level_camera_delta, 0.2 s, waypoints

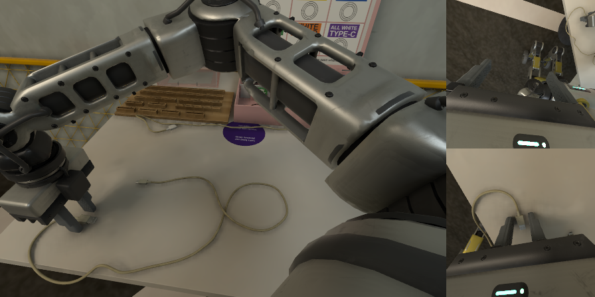R -256 349 205, -1 100 0, 14 0 99, 30. L -377 -48 -146, 0 100 0, 77 0 64, 110. Base. Head -40 42. Camera 363, 0 67 74, 100 0 0

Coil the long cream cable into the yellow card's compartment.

R500502500500500500470 L500500500 B500500500
